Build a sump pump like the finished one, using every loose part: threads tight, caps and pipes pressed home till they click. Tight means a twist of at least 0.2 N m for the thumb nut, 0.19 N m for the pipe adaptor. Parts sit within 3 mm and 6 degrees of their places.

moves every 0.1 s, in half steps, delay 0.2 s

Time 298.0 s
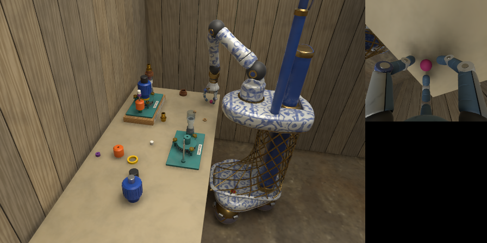C535 R559754683499600500467500594047t500467646i527515646m474515646e552616654

Rm495503501
Ri505503502
Rt500502500i499499501m501499501
Rt500504500i497498500m503498500
Rt500504500i496497500m504498500
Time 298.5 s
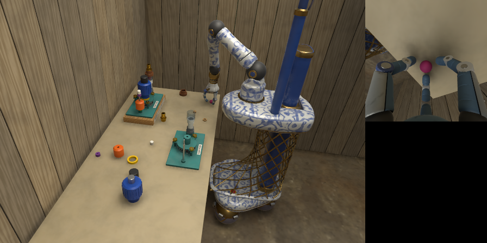C535 R559755683499600500466500594048t500467646i528516646m473516646e552616655

Rt500504500i496498500m504498500
Rt500504500i496498500m504498500
Rt500504500i496498500m504498500
Rt500504500i496498500m504498500
Rt500504500i496498500m504498500
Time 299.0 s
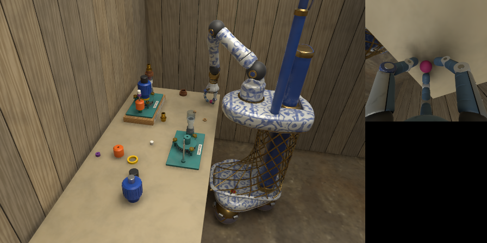C535 R559755683499600500466500594037t500473646i523513647m477513646e552616655

Rt500504500i496497500m504498500
Rt500504500i496497500m504498500
Rt500504500i496497500m504497500
Rt500501500i497499499m502498499
Rt500504498i493496497m506496497
